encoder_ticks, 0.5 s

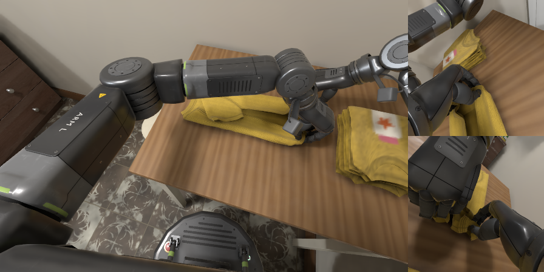R joints 57 47 -34 89 88 -85 -47, 524 -254 37, 0 0 -100, 27 96 0, 1, tips 17 41 123, 21 57 126, 4 57 125, -12 51 122, -27 53 109. L joints 87 -5 -85 79 86 -57 -19, 410 -225 38, 5 -1 -100, 15 99 0, 0, tips 15 -41 123, 21 -56 126, 4 -56 125, -13 -51 121, -27 -53 110. Torso joints 192. Base. Camera 140 6 477, 49 7 -87, 12 -99 -2
2691,2582,1662,3065,3055,1082,1512,1,17,41,123,21,57,126,4,57,125,-12,51,122,-27,53,109,3037,1995,1081,2950,3023,1396,1831,0,15,-41,123,21,-56,126,4,-56,125,-13,-51,121,-27,-53,110,192,0,0,2048

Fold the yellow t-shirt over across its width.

2703,2580,1662,3069,3056,1074,1523,0,17,53,119,20,48,122,4,53,123,-12,51,122,-27,53,109,3046,2001,1082,2956,3035,1396,1828,0,17,-54,118,20,-46,122,5,-51,123,-13,-51,121,-27,-52,110,192,0,0,2048
